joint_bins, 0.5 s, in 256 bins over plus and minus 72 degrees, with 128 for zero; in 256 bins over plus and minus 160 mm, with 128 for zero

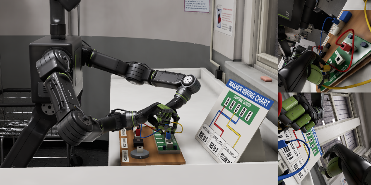R joints 35 56 -77 127 -57 -77 71, 487 -225 1003, 86 -36 -36, 49 37 79, 17, tips 15 24 125, 16 69 126, 6 44 74, -10 40 66, -22 39 60. L joints 70 -3 -68 43 102 -101 -138, 473 -74 921, 3 -42 -91, 100 7 0, 17, tips 15 -24 124, 15 -69 126, 6 -44 73, -10 -40 66, -21 -39 60. Torso joints 455. Base. Camera 376 -1820 1478, -1 98 -22, 100 1 0

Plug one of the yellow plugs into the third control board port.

128 128 128 128 128 128 128 46 128 128 128 128 128 128 128 128 128 128 128 128 128 128 128 130 131 122 130 133 128 130 45 128 128 128 128 128 128 128 128 129 128 128 128 128 128 128 128 128 128 128
